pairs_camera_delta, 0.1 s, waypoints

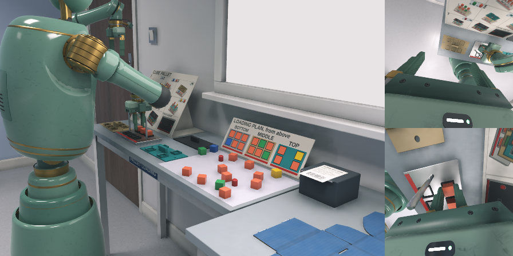R -243 -6 1634, -1 97 25, 82 -14 56, 24. L -369 -370 1758, 0 97 25, 56 21 -80, 110. Base. Camera 441, 0 -97 -25

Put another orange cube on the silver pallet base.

R: position x=+0 y=+2 z=+1 rotation rx=+0.1 ry=+0.1 rz=+0.0 grip=-8 | L: position x=+0 y=+0 z=+0 | base forward=+0 left=+1 turn_left=+0.0
